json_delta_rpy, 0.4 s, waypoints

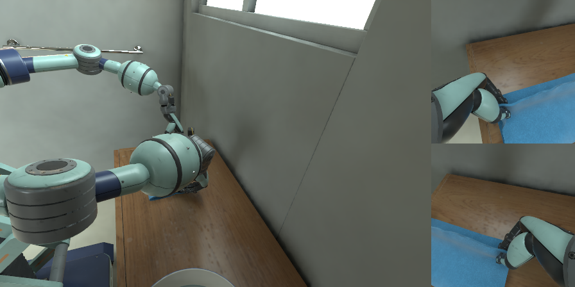R 628 -99 37, -51 44 -74, 82 0 -57, 0, tips 15 37 125, 22 48 125, 4 48 125, -13 48 122. L 624 140 30, -52 -43 -74, -81 -1 58, 0, tips 17 -40 125, 22 -52 126, 3 -47 124, -12 -48 122. Camera 473 -627 548, 37 76 -53, 92 -37 11

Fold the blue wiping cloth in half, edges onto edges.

{"right": {"position": {"x": 0.1, "y": -0.1, "z": 0.0}, "grip": 0.41, "thumb": {"thumb_x": 0.4, "thumb_y": -18.1, "thumb_z": -0.6}, "index": {"index_x": -1.6, "index_y": 27.3, "index_z": 0.0}, "middle": {"middle_x": -0.6, "middle_y": 25.2, "middle_z": -0.7}, "ring": {"ring_x": 0.4, "ring_y": 24.9, "ring_z": -0.4}}, "left": {"position": {"x": 0.0, "y": 0.6, "z": -0.1}, "grip": 0.42, "thumb": {"thumb_x": -2.1, "thumb_y": 21.5, "thumb_z": -0.4}, "index": {"index_x": -1.6, "index_y": -23.8, "index_z": -1.4}, "middle": {"middle_x": 1.7, "middle_y": -28.2, "middle_z": 0.7}, "ring": {"ring_x": 0.2, "ring_y": -20.6, "ring_z": -0.5}}}
